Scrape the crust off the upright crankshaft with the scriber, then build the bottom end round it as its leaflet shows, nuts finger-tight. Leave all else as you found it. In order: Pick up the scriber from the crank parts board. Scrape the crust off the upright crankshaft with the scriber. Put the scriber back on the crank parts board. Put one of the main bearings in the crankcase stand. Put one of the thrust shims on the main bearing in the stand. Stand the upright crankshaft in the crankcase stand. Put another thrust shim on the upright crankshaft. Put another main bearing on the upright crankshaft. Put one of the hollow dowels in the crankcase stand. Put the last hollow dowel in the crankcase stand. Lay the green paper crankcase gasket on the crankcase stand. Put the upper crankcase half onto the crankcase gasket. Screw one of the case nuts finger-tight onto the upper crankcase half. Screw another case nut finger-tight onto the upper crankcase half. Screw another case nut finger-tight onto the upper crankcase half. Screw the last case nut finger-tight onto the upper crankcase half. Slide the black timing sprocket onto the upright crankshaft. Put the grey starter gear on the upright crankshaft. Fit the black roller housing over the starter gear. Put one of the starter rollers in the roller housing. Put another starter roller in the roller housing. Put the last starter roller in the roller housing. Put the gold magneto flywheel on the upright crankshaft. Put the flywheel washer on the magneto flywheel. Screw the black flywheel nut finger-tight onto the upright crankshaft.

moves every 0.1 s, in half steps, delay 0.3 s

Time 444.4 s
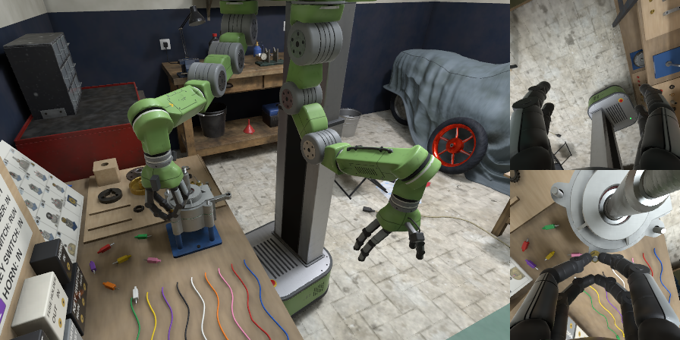C531 R444620398500600500600500493007t518489646i518512646m482504644r482494644e465554473 L585642384500600500400500497126t518574647i518426647m482426647r482574647e550599450

R486496512500602500500
R487496514500606500500t500516493i500477489r500516492
R489498516500608500500m500484491
R490498519502608500500i500478490m500485492r500515493
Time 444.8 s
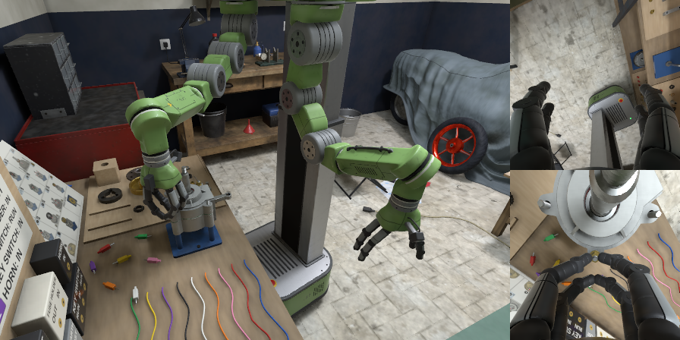C531 R443620399500600500592500462007t518489646i518512646m482504644r482494644e464555473 L585642384500600500400500497126t518574647i518426647m482426647r482574647e550599450

R494498519502606500500t501515493i500479490
R497498518500600500500t501514493m500486493r500514493
R499498514500566500500t501514494i500480491r500513494
R502500509t501512495i500485494m500489495r500511495
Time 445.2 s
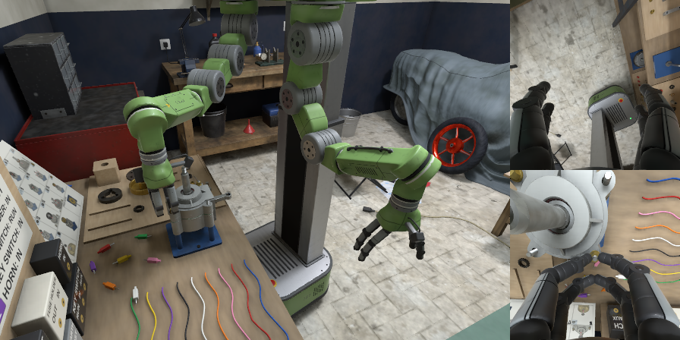C531 R440620401500600500540500408008t517489646i518512646m482504644r482493644e463560475 L585642384500600500400500497126t518574647i518426647m482426647r482574647e550599450

Rt501508497i500486494m500489495r500511495
Rt501507497i500487494m500490495r500510495
Ri500488495m500491496r500509496
Rt500503498i500493496m500496497r500505497
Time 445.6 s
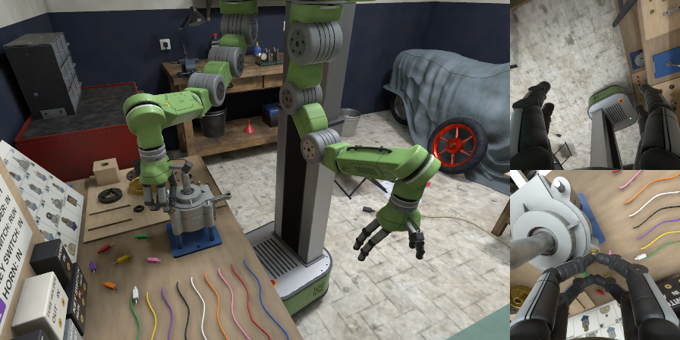C531 R439618403500600499492499400000t518493645i518509645m482504644r482493644e463563477 L585642384500600500400500497126t518574647i518426647m482426647r482574647e550599450

Rt500496500i500501499m500505500r500497500
Rt500492501i500507501m500511502r500492502
Rt501491502i500508502m500510502r500492502
Rt501491503i500508503
Rt501494502i500504501
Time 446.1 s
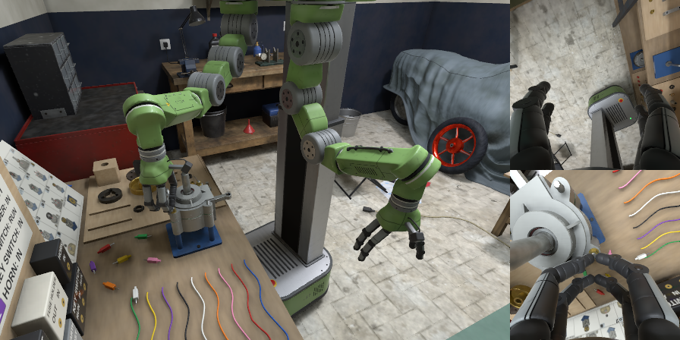C531 R439619403500600500492500400001t518492644i518509644m482507644r482491645e463563476 L585642384500600500400500497126t518574647i518426647m482426647r482574647e550599450

Rt500497501i500501500
Rt499500500
Rt500502500i500499500
Rt500502500
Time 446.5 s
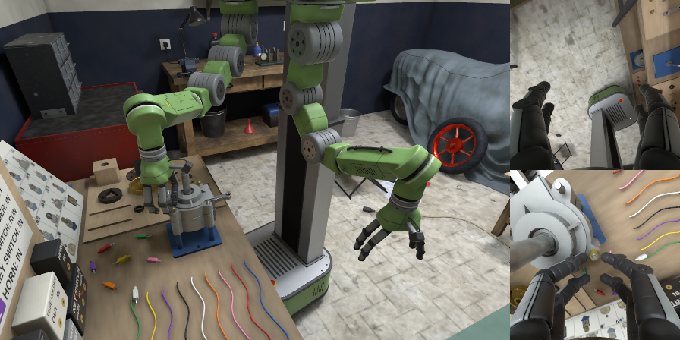C531 R440619403500600500493500400019t519482647i518517647m482515646r482485646e463563476 L585642384500600500400500497126t518574647i518426647m482426647r482574647e550599450

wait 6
R502496502t500498501i500501500m500502501r500498501
R502486502t500496501i500503500m500504501r500496501
R500476502m500503500r500497500
R499470504
R501478504
